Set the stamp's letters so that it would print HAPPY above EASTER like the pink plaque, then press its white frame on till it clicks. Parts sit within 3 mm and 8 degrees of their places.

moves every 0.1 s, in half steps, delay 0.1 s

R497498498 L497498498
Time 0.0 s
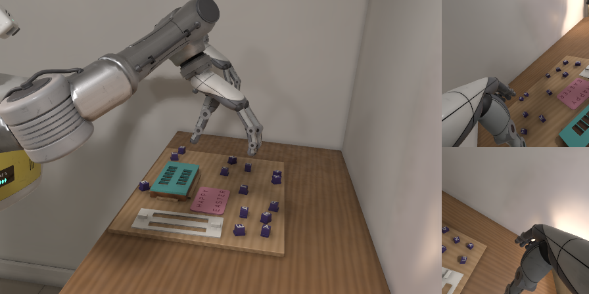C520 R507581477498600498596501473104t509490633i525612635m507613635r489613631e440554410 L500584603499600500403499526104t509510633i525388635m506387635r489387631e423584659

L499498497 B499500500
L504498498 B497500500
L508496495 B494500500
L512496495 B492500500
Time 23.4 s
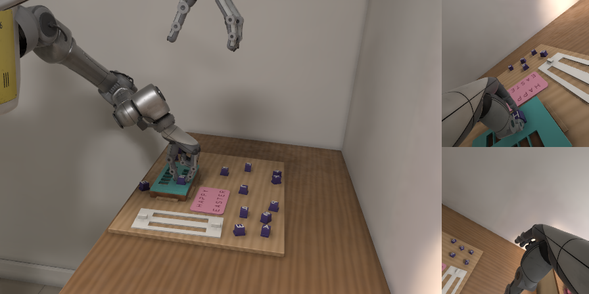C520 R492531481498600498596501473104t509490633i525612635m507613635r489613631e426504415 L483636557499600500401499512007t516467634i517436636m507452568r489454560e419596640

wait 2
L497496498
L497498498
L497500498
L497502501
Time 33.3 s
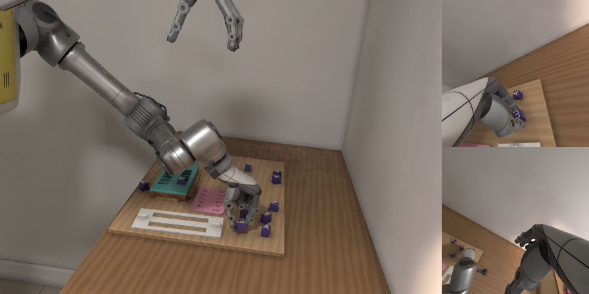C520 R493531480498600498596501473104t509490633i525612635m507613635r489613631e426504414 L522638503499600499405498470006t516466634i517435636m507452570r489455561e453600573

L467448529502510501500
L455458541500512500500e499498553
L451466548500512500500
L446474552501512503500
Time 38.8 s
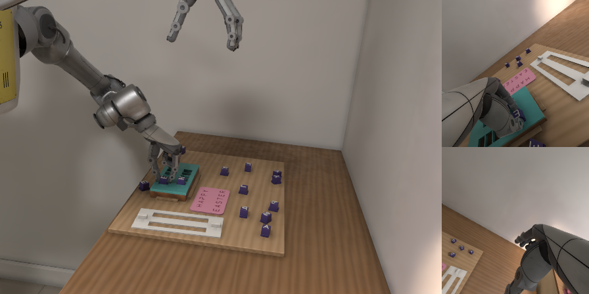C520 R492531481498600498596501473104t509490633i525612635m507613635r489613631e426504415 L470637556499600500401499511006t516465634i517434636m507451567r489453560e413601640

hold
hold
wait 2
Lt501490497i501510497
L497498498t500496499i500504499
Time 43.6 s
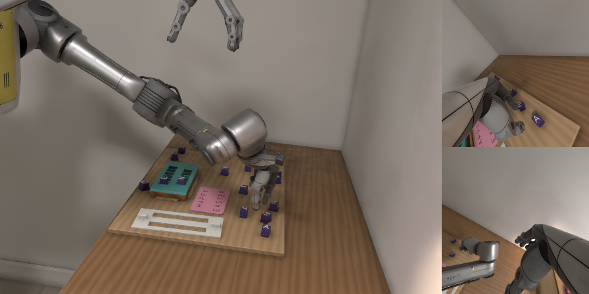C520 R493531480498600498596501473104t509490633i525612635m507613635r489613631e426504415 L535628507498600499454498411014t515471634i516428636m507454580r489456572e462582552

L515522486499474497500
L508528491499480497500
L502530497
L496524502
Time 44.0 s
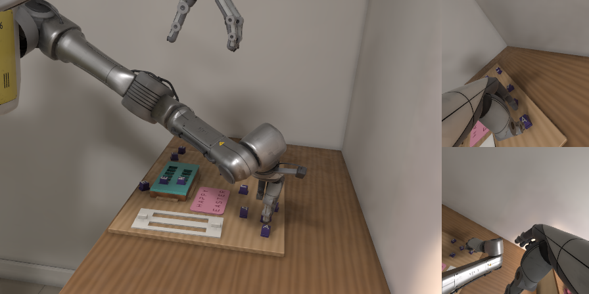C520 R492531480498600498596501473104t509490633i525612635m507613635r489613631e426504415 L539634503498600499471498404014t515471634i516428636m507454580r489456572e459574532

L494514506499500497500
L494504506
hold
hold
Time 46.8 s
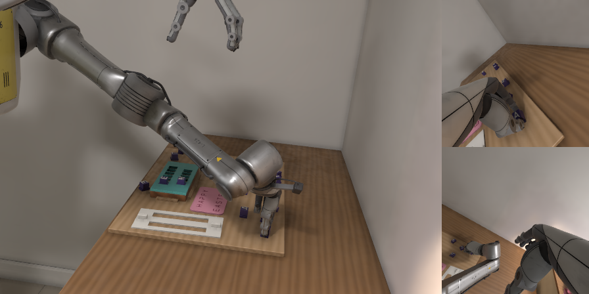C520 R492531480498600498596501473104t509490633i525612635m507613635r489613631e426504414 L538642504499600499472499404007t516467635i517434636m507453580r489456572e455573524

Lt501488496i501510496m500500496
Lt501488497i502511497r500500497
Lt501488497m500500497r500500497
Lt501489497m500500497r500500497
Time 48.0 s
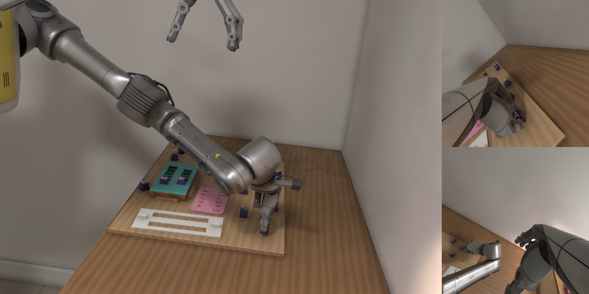C520 R492531480498600498596501473104t509490633i525612635m507613635r489613631e426504414 L538638504500600499471499404006t516466634i517435635m507453570r489455561e457576531

L472454523499518502500
L463462531501526503500
L458466536502530501500e521518606
L453474540500534500500e531482623
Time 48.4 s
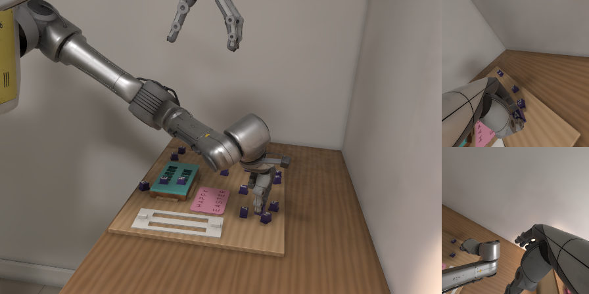C520 R492531480498600498596501473104t509490633i525612635m507613635r489613631e426504414 L532628508500600499461499408006t516466634i517435635m507452568r489454560e461584550

L444480548501534503500e529468624
L439484552500530504500e515472611
L438488554500528504500e504482600
L441486553500528504500e501470596
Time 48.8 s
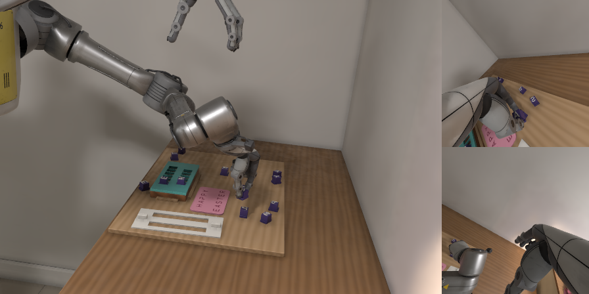C520 R492531480498600498596501473104t509490633i525612635m507613635r489613631e426504414 L521624518501600499440500420006t516466634i517435635m507452568r489454560e465580577

L442488551500526504500e501454592
L440488550500526504500e501444584
L438490549501526503500e492456579
L437494551501526503500
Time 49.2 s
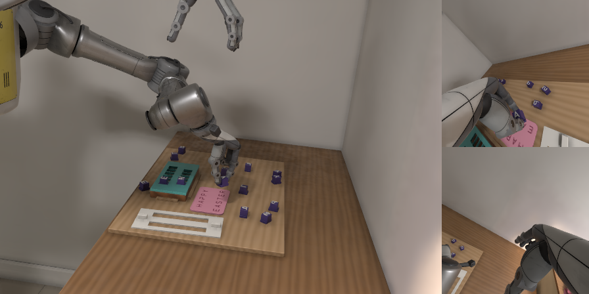C520 R492531480498600498596501473104t509490633i525612635m507613635r489613631e426504414 L508621529500600499425500434006t516466634i517435635m507452568r489454560e465572598

L438494554500526504500
L438494554501526503500
L439496552501528503500e468476574
L438498549501530503500
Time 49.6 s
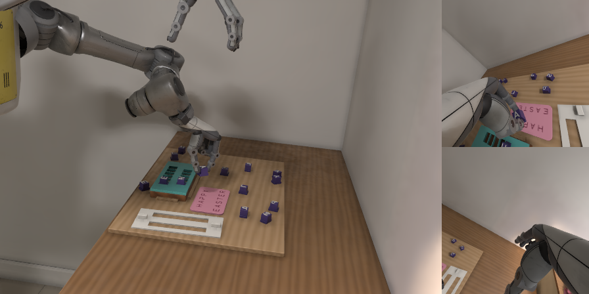C520 R492531481498600498596501473104t509490633i525612635m507613635r489613631e426504414 L495620540500600499413500450006t516466634i517435635m507452568r489454560e458568616

L439500548501532503500
L443502545501532503500
L449502539500534500500
L457504530500532500500e449498558
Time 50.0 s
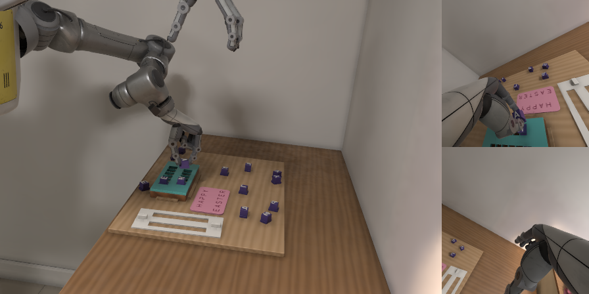C520 R493531481498600498596501473104t509490633i525612635m507613635r489613631e426504414 L482620551499600500404499472006t516466634i517435635m507452568r489454560e449563632

L470504519499526502500e439552543
L478504506499524502500e418632521
L481504512500522500500e389684499
L481508521501524498500e371690479
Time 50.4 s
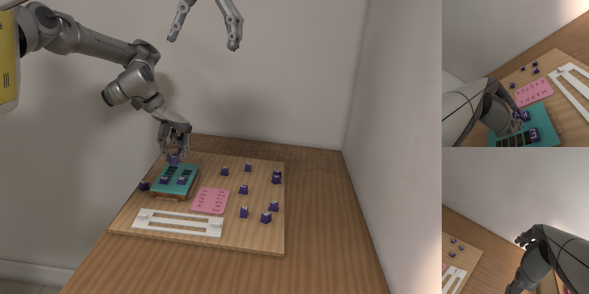C520 R493531481498600498596501473104t509490633i525612635m507613635r489613631e426504414 L475621555498600500400498493006t516466634i517435635m507452568r489454560e435574642

L478516524501524498500e375658463
L482528519501518498500e408596475
L486536512501510498500e440548488
L492532505
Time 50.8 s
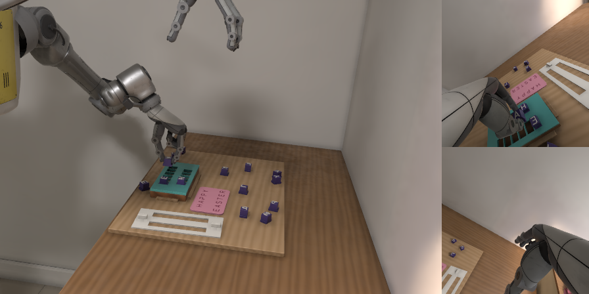C520 R492531481498600498596501473104t509490633i525612635m507613635r489613631e426504414 L472624560498600500401498510006t516466634i517435635m507452568r489454560e410605637

L497524501
L498512499
L497502498
hold
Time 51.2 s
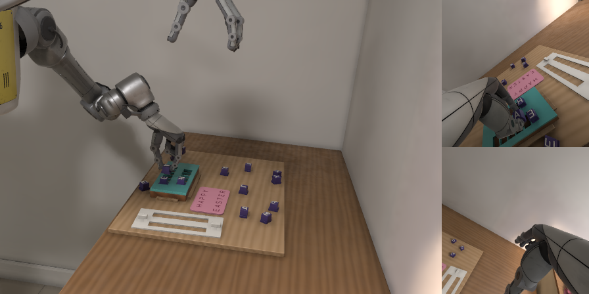C520 R493531481498600498596502473104t509490633i525612635m507613635r489613631e426504415 L471630561499600500401499512006t516466634i517435635m507452568r489454560e405608637

hold
L497504501
L499512502
L499516502
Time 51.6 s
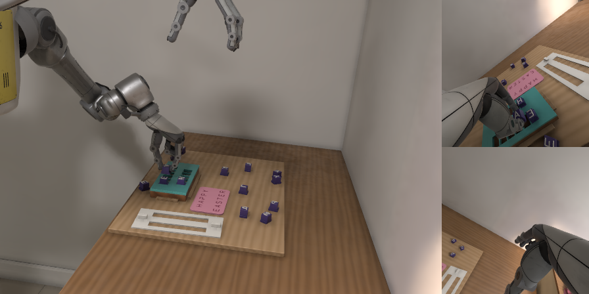C520 R493531481498600498596501473104t509490633i525612635m507613635r489613631e426504415 L471630561499600500401499512006t516466634i517435635m507452568r489454560e404609637

L497514501
L498514499
L497512498
L497508498
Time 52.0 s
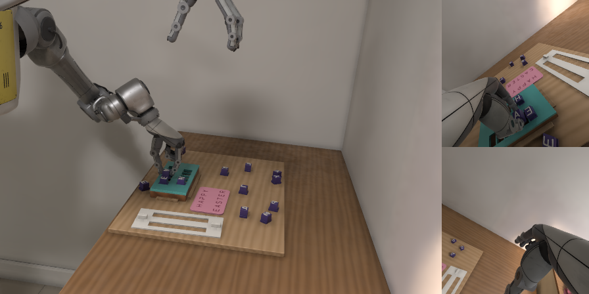C520 R493531481498600498596501473104t509490633i525612635m507613635r489613631e426504415 L471634562499600500401499512006t516466634i517435635m507452568r489454560e402609637

hold
hold
hold
L497498501
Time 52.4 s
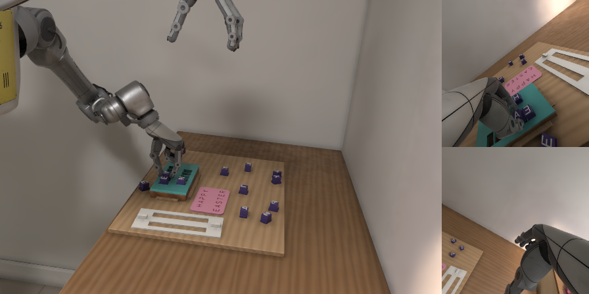C520 R493531481498600498596501473104t509490633i525612635m507613635r489613631e426504415 L471635561499600500401499512006t516466634i517435635m507452568r489454560e402610637

hold
hold
L496500500
L496502500
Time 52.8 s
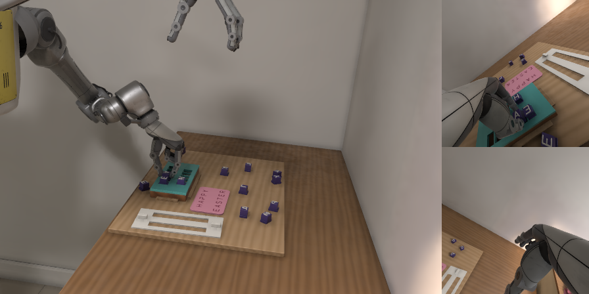C520 R493531481498600498596501473104t509490633i525612635m507613635r489613631e426504415 L471635562499600500401499512006t516466634i517435635m507452568r489454560e401610637

L498502499t501488497i501511497m500499499r500499500
L498504499
L498504499
L498502499
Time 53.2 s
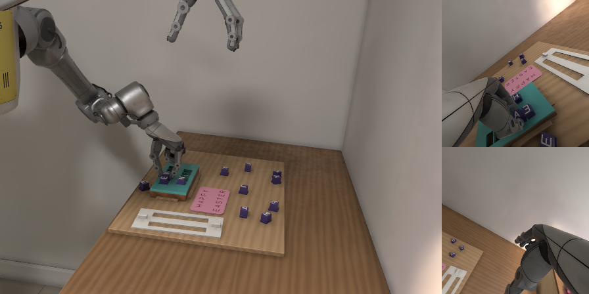C520 R492531481498600498596501473104t509490633i525612635m507613635r489613631e426504415 L471636562499600500401499512007t516466634i517435636m507451568r489453560e401610637

hold
L498502499
hold
L498498499
hold
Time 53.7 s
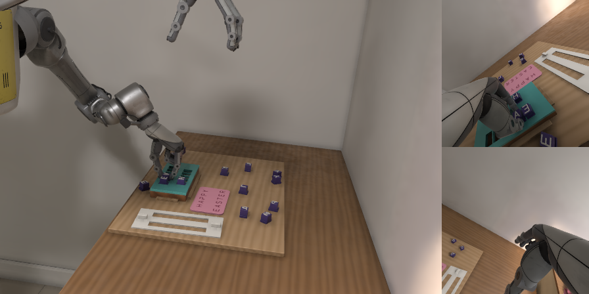C520 R492531481498600498596501473104t509490633i525612635m507613635r489613631e426504415 L471637562499600500401499512007t516466634i517435636m507451567r489453560e401610637

hold
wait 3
Lt501491497i502509497
Lt500497499i500503499
Lt500501500i500499500
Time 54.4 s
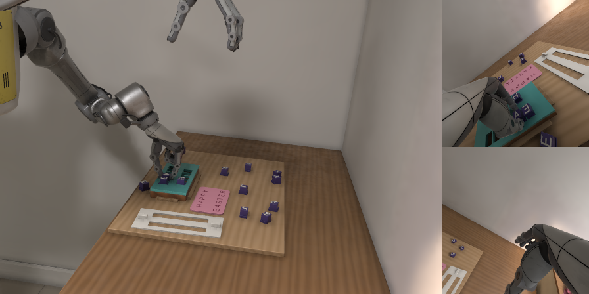C520 R493531481498600498596501473104t509490633i525612635m507613635r489613631e426504415 L471637562499600500401499512007t516466634i517435636m507451567r489453560e401610637

L496498500
Li500499500
Lt500501500i500499500
Lt500502500i500497500
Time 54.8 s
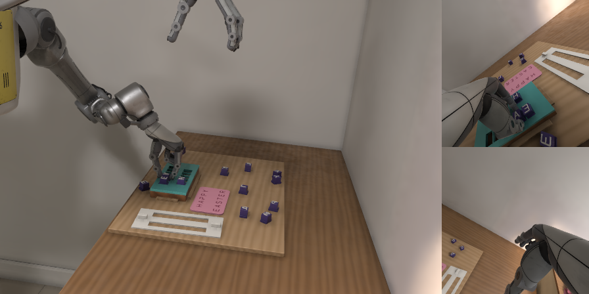C520 R493531481498600498596501473104t509490633i525612635m507613635r489613631e426504415 L471637562499600500401499512010t516468634i517433636m507451567r489453560e400610637

Lt499505500i499493500m500500502r500501503
Li499493499m500503505r500502506
Lt500502500i499494499m499502509r500503507
Lt500499500i500499500m499501504r500502507
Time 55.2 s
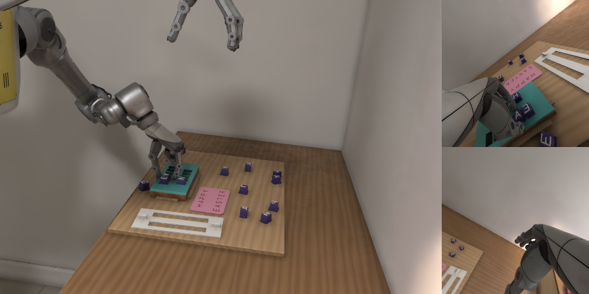C520 R493531481498600498596501473104t509490633i525612635m507613635r489613631e426504415 L471637562499600500401499512016t515472634i516427635m507453571r489455564e400610637

Li500502500m500500502r500501505
Lm500500502
Lr500500502
hold
Li500501500m500500502
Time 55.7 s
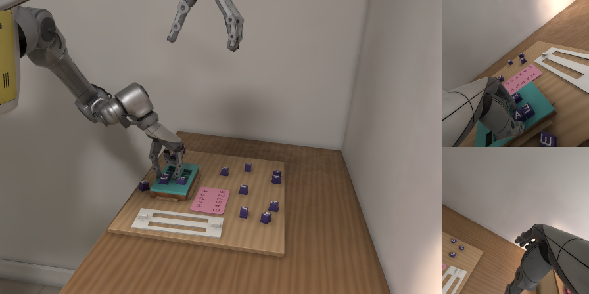C520 R493531481498600498596501473104t509490633i525612635m507613635r489613631e426504415 L471637562499600500401499512014t515471634i516427635m507454576r489457571e400610637

Lm500500502
Lm500500502
L498488499m500500502
L498476499m500499502
L505464496500498500500
L513458489502496501500
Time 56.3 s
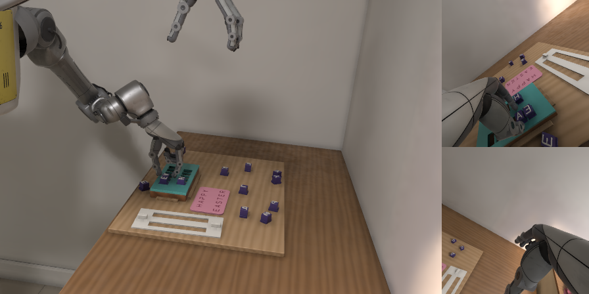C520 R493531481498600498596501473104t509490633i525612635m507613635r489613631e426504415 L471634562499600500401499512014t515471634i516428635m507454579r489457571e402610637

L526460480500486500500m500500501
L537468473500474500500
L549476469502470501500
L556482464502470501500
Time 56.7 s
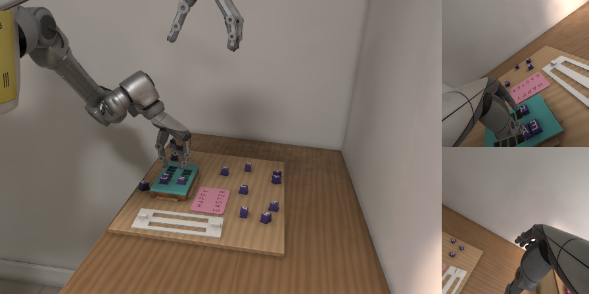C520 R493531481498600498596501473104t509490633i525612635m507613635r489613631e426504415 L477627558499600500400499501014t515471634i516428635m507453580r489457571e412611630

L560486461501474498500
L561488460501476498500
L563488461501478498500e563492433
L563490461501478498500
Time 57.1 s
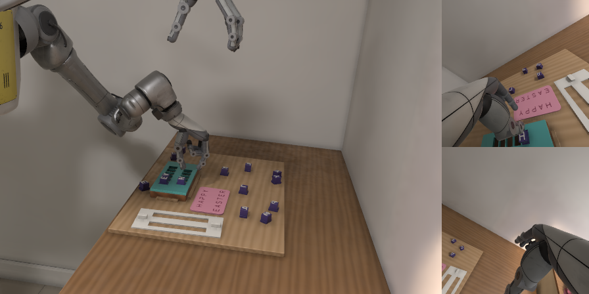C520 R493531481498600498596501473104t509490633i525612635m507613635r489613631e426504415 L490624551498600500402498480014t515471634i516428635m507453580r489457571e426613614

L563494461501480498500
L561498460501480498500
L561502460499480497500
L560502461499480497500
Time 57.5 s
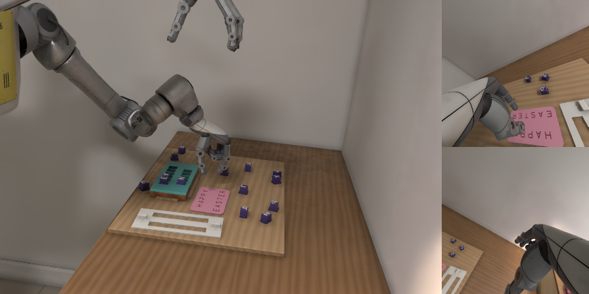C520 R493531481498600498596501473104t509490633i525612635m507613635r489613631e426504415 L504623542498600500406498465014t515471634i516428635m507453580r489457571e438611600

L561502464501480498500e539476442
L561502464501480498500
L560504461499480497500
L558506460499478497500
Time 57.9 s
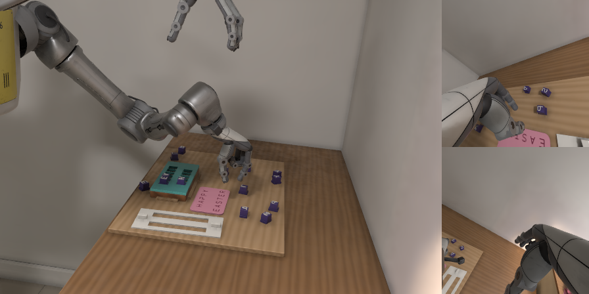C520 R493531480498600498596501473104t509490633i525612635m507613635r489613631e426504415 L519624534498600500413498451014t515471634i516428635m507453580r489457571e446606586

L560508461499474497500
L561512464499472497500
L551518470499470497500
L540524475499468497500
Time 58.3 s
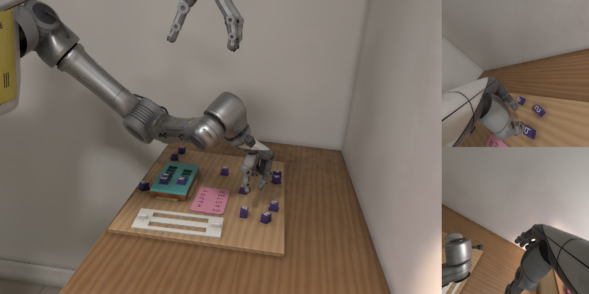C520 R493531480498600498596501473104t509490633i525612635m507613635r489613631e426504415 L532626526498600500424498435014t515471634i516428635m507453580r489457571e453600570

L528528484499474497500
L517532491499482497500
L505532499e501494482
L500526500
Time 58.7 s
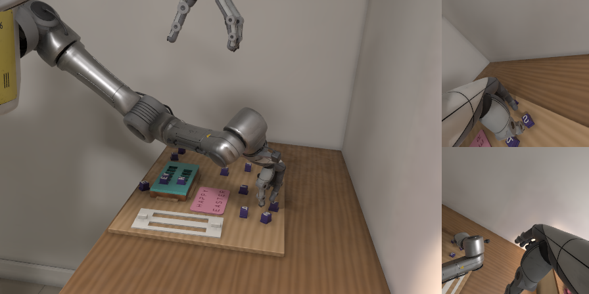C520 R493531480498600498596501473104t509490633i525612635m507613635r489613631e426504415 L540632522498600499438498422014t515471634i516428635m507453580r489457571e456595558

L498514503501500498500
L497504501
hold
hold
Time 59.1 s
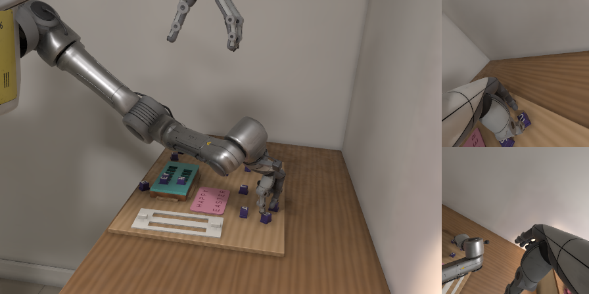C520 R492531480498600498596501473104t509490633i525612635m507613635r489613631e426504414 L540636522499600500438499421014t515471634i516428635m507453580r489457571e455596557

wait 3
L496496502
hold
L498498503
hold
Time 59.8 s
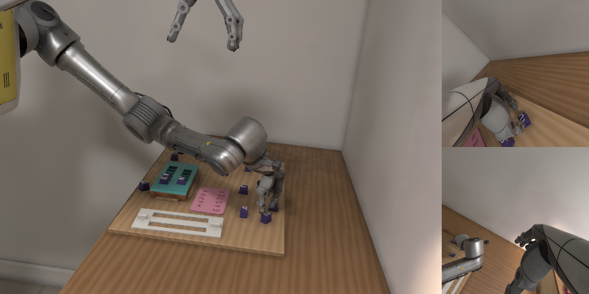C520 R492531480498600498596501473104t509490633i525612635m507613635r489613631e426504414 L540636522499600500438499421014t515471634i516428635m507453580r489457571e455596558

L497498501
L497500498
L497504498
L497506498500498500500
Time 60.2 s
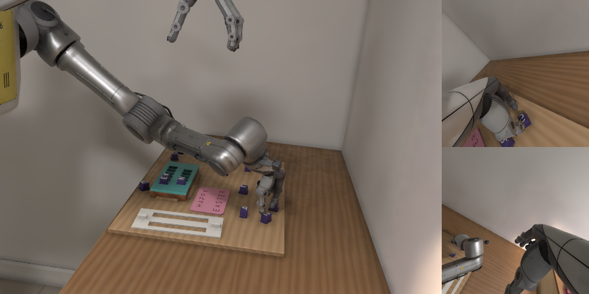C520 R492531480498600498596501473104t509490633i525612635m507613635r489613631e426504414 L540637522499600500438499421014t515471634i516428635m507453580r489457571e455596558

L498508499
L498508499
L497508501
L496508502
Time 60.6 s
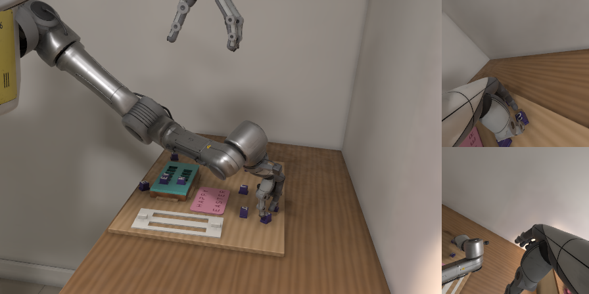C520 R492531480498600498596501473104t509490633i525612635m507613635r489613631e426504414 L540639521499600500439499421014t515471634i516428635m507453580r489457571e455596557

L497508501
L497510501
L497506501
hold
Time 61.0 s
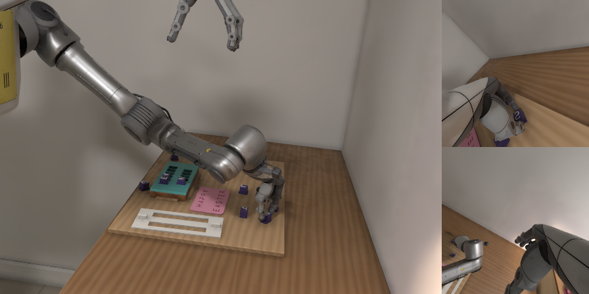C520 R492531480498600498596501473104t509490633i525612635m507613635r489613631e426504414 L540641521499600500439499421014t515471634i516428635m507453580r489457571e454597556

L496498500
hold
hold
hold
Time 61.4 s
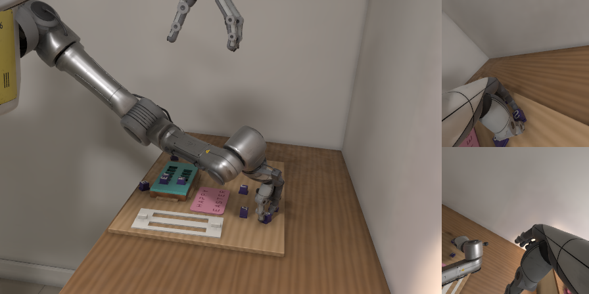C520 R492531480498600498596501473104t509490633i525612635m507613635r489613631e426504414 L540642521499600500439499421014t515471634i516428635m507453580r489457571e454597556

Lt500498500i500501500
Lt501495500i500504500
hold
Lt501495500i500505500
Lt501496500i501505500
Lt500498500i500502500
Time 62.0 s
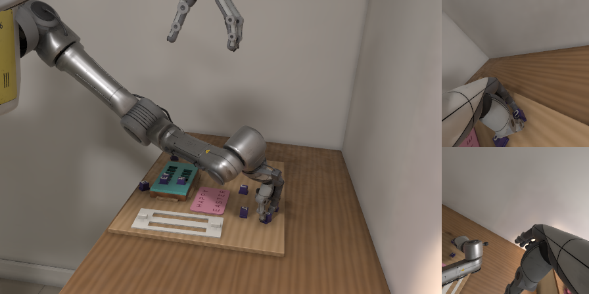C520 R492531480498600498596501473104t509490633i525612635m507613635r489613631e426504414 L540642521499600500439499421007t516466634i516432636m507453580r489457571e454597556

Lt500496499i500504499m500500499r500500499
Lt501492497i501508497m500500497r500500497
Lt501489496i502511496m500500496
Lt501489497r500500497
Lt501489497m500500497r500500497
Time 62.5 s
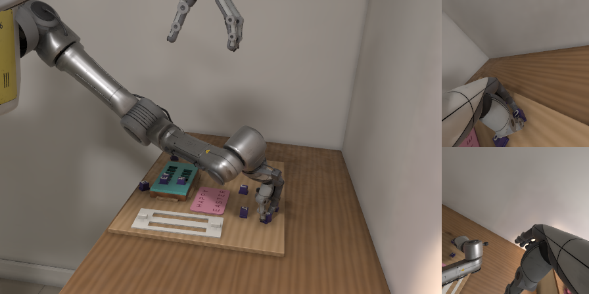C520 R492531480498600498596501473104t509490633i525612635m507613635r489613631e426504414 L540642521499600500439499421005t516465634i517433635m507453578r489457569e454597556

Lt501489497m500500497r500500497
Lt501489497m500500497r500500497
L497494501t501489497m500500497r500499497
L499486502
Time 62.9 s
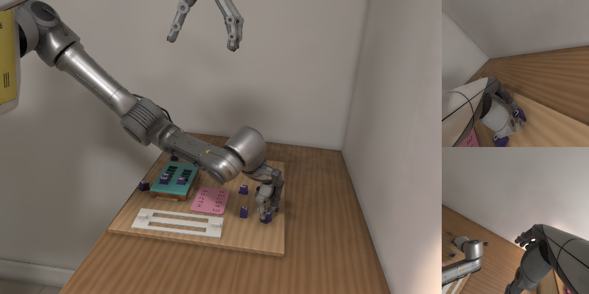C520 R492531480498600498596501473104t509490633i525612635m507613635r489613631e426504414 L540642521499600500439499421005t516465634i517433635m507453574r489457565e454597556

L499472502t501489497m500500497r500499497
L492456505
L485446510500502500500t501489497m500500497r500499498
L472448520500514500500
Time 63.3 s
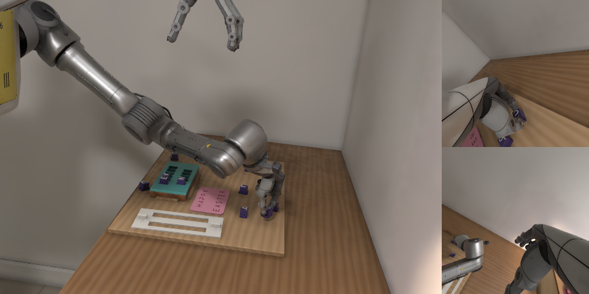C520 R493531480498600498596501473104t509490633i525612635m507613635r489613631e426504414 L539636522499600500439499421005t516465634i517433635m507453571r489455562e455596557

L455456529500524500500t501489497m500499498r500498499e494522569
L443464538499528502500
L436472541501528503500
L435480543501526503500
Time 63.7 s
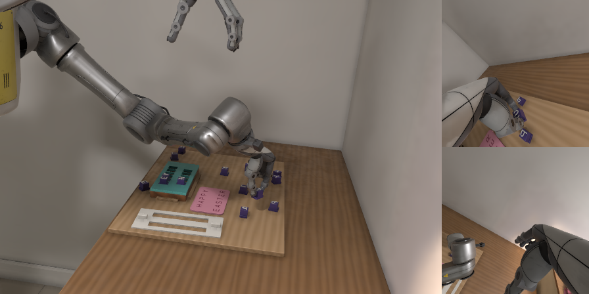C520 R492531480498600498596502473104t509490633i525612635m507613635r489613631e426504414 L531626527500600499428499431006t516465634i517433635m507452568r489453561e453601571

L434484545501524503500
L433488546501522503500
L432490548501522503500e465520570
L433492546499520502500
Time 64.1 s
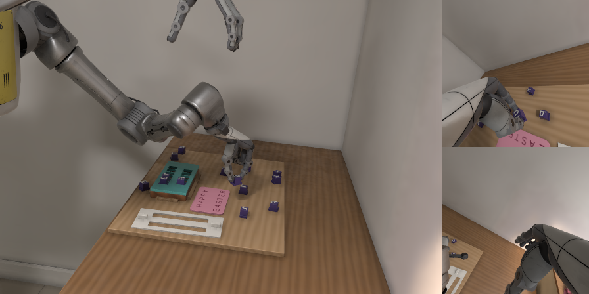C520 R492531480498600498596502473104t509490633i525612635m507613635r489613631e426504414 L517623537499600500417499445006t516465634i517433635m507452568r489453560e445608587

L434492545499520502500
L432494544502520501500
L432496544502522501500e459508569
L431498545501522503500
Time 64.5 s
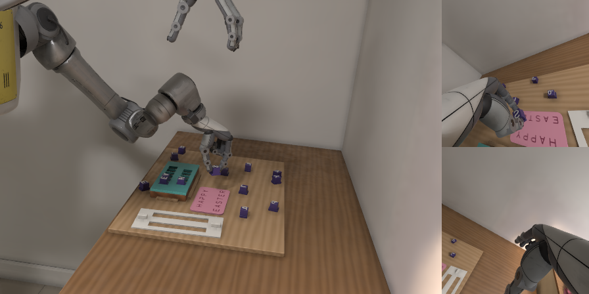C520 R492531481498600498596502473104t509490633i525612635m507613635r489613631e426504414 L503621547500600500409500459006t516465634i517433635m507452568r489453560e436612601

L431498545501524503500
L433498546501524503500
L434500545499526502500
L436502541500530500500e439486580
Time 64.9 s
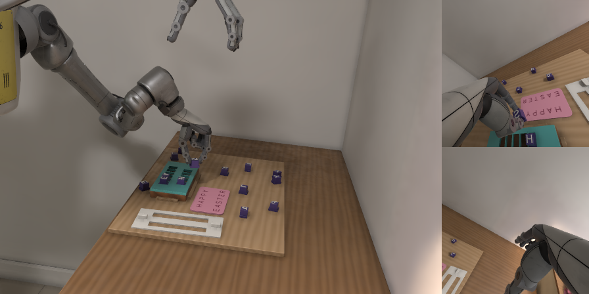C520 R492531481498600498596502473104t509490633i525612635m507613635r489613631e426504415 L488621557499600500403499475006t516465634i517433635m507452568r489453560e424613617

L440504539502534501500
L451508531501534503500
L461514523499532502500
L470522515499524502500
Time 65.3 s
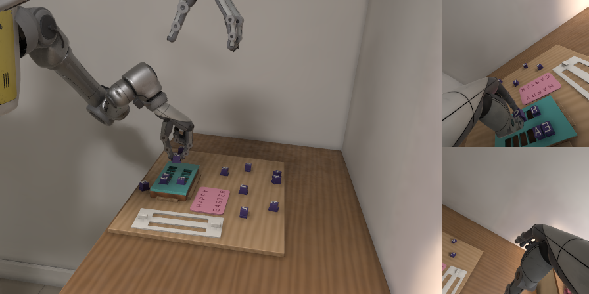C520 R492531481498600498596501473104t509490633i525612635m507613635r489613631e426504415 L476622565499600501400499499006t516465634i517433635m507452568r489453560e410609634

L479530511500514500500
L489530507
L495524501
L497514498
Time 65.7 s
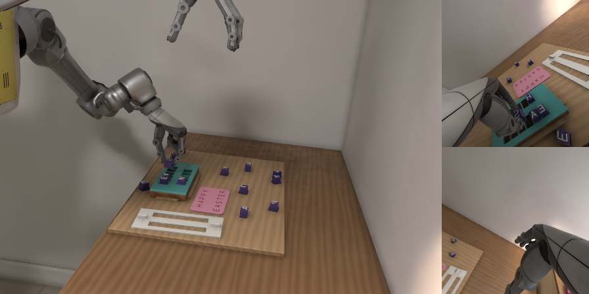C520 R492531481498600498596501473104t509490633i525612635m507613635r489613631e426504415 L472628568499600501401499512006t516465634i517433635m507452568r489453560e400608640

hold
hold
hold
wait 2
L498496496
